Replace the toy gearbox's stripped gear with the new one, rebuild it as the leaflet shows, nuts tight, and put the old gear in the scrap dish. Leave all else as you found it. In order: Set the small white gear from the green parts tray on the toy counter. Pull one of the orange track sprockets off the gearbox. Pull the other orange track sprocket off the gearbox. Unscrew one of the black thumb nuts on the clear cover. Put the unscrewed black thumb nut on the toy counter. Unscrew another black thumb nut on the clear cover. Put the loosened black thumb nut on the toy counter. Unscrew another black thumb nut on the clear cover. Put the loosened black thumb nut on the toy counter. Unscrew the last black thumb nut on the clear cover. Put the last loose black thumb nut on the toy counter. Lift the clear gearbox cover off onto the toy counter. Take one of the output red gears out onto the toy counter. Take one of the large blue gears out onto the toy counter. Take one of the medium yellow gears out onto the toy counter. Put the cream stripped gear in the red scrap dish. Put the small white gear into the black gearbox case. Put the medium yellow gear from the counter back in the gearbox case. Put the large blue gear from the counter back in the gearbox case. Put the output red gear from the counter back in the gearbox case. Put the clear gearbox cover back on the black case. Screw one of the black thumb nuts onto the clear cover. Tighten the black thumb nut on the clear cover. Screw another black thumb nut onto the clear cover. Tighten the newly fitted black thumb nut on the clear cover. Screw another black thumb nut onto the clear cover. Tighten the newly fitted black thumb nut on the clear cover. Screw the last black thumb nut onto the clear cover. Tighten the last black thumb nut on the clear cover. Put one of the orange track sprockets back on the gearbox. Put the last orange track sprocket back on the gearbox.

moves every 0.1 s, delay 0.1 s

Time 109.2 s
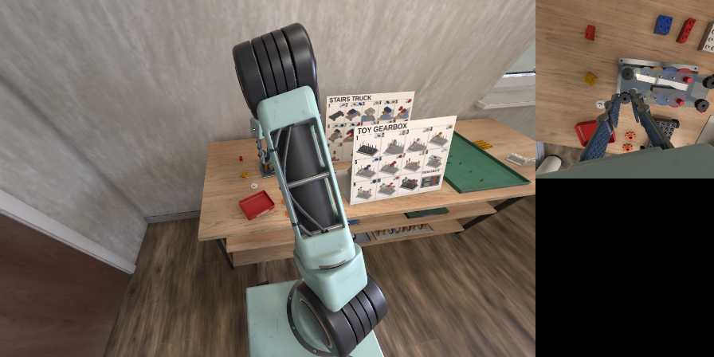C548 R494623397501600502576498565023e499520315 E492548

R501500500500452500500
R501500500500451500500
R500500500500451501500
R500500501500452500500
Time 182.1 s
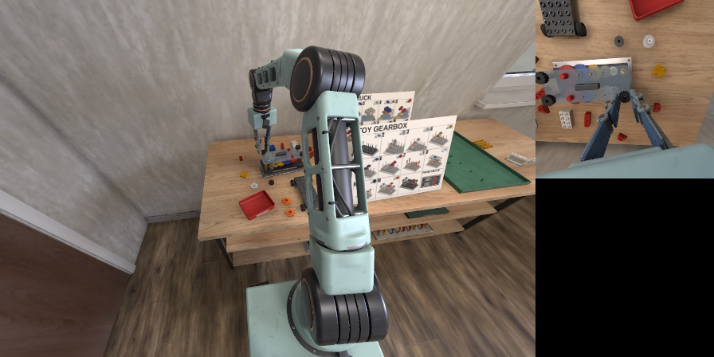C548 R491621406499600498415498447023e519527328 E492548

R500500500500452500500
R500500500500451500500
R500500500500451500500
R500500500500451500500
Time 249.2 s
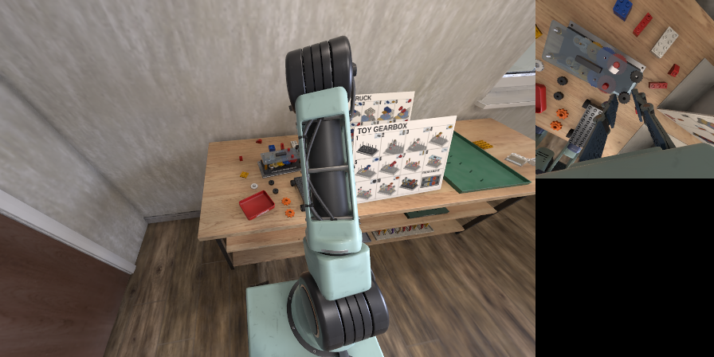C548 R535623407500600503559498581033e515525325 E492548

R500500500500547500500
R500500500500547500500
R500500500500546500500e492504502
R500500500500540500500
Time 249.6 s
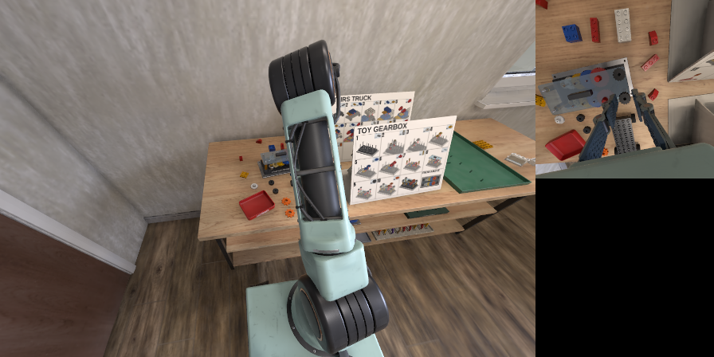C548 R536623407501600502598498521033e510527326 E492548

R500501500500531500500
R500501500499523500500
R500500500500514500500
R500499500500507500500
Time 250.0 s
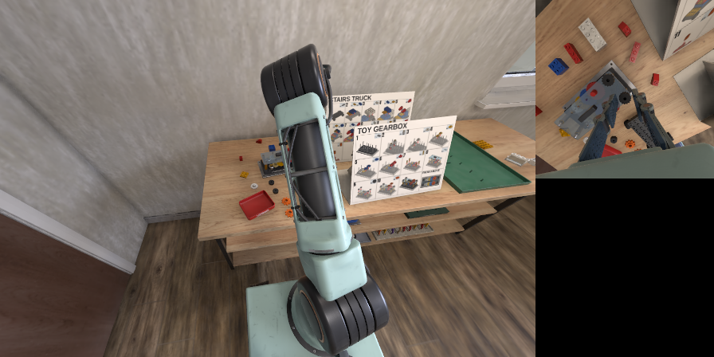C548 R536623407502600501598498478033e507528327 E492548

R500499500500502500500
hold
hold
R500500500500500500477
hold
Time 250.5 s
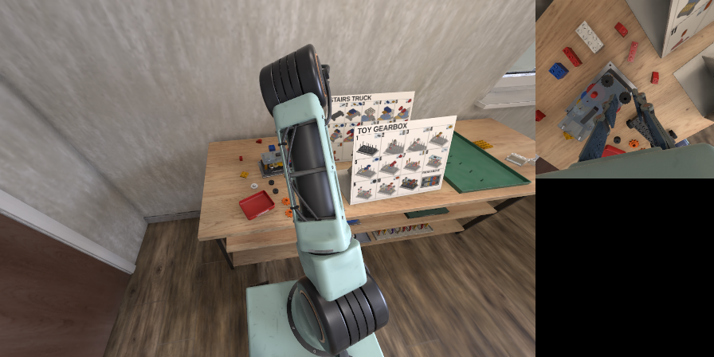C548 R536623407502600501597498474033e507528327 E492548

hold
hold
hold
hold
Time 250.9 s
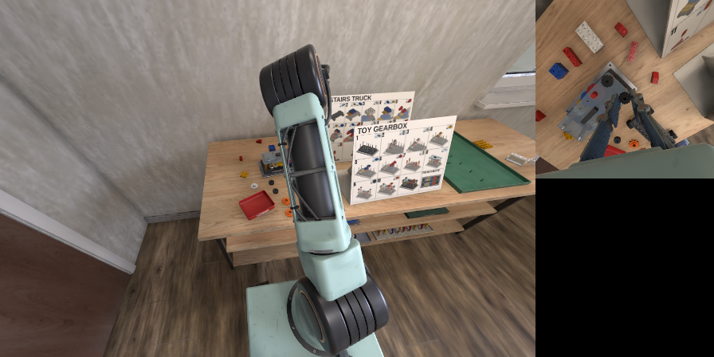C548 R536623407502600501597498474023e507528327 E492548

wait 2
R500500500500495500500
R500500500500489500500
R500500499500480500500
R500500499500472500500
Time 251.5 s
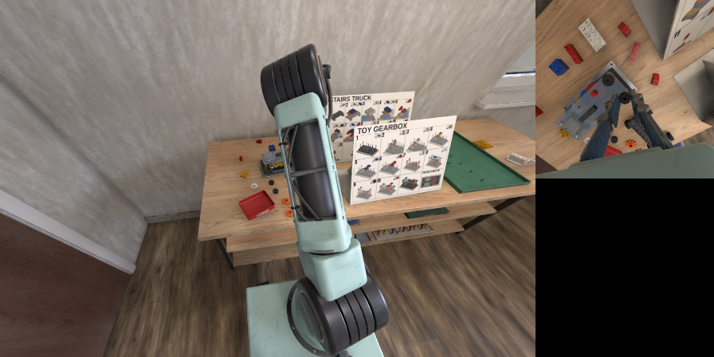C548 R536623407502600501598498482023e508528327 E492548

R500500500500463500500
R500500500500457500500
R500499500500454500500
R500499500500453500500
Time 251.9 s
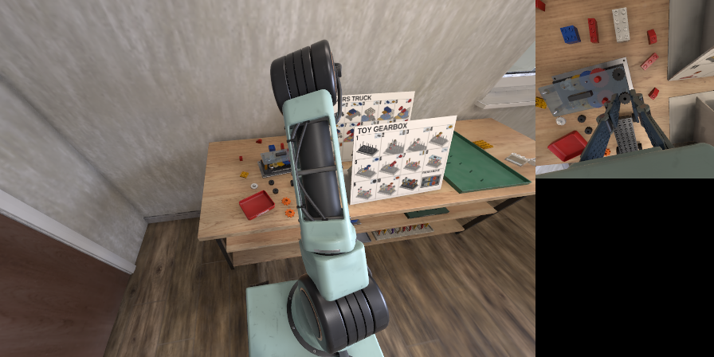C548 R535623407501600502593498536023e511526326 E492548

R500500500500452500500
R501500500500453500500
R501500500500452501500
R501499500500453501500
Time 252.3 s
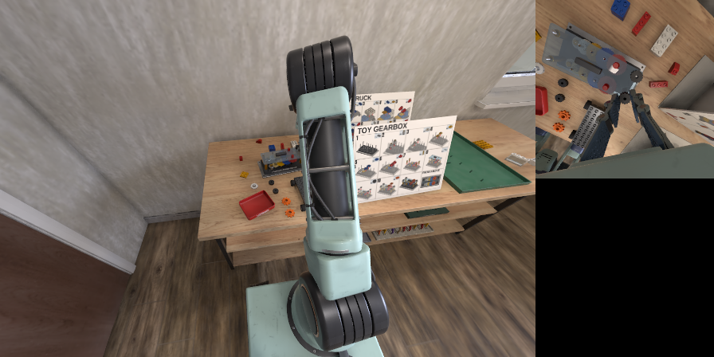C548 R534623407500600502546498589023e517525325 E492548

R501499500500452500500
R501500500500451499500
R501500501500452500500
R501500501500452500500
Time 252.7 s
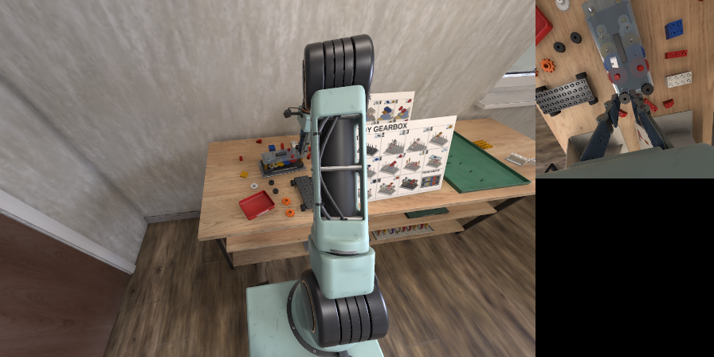C548 R534622406498600501474498597023e522524325 E492548

R501500501500453500500
R501500501501453500500
R501499501501453501500
R501499501500452500500
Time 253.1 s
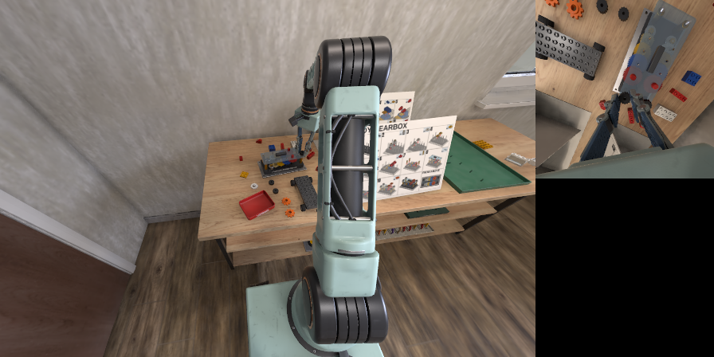C548 R534623405498600499416498554023e527523324 E492548

R501499501500451500500
R500500502500452500500
R500500502501452500500
R500500502501453500500
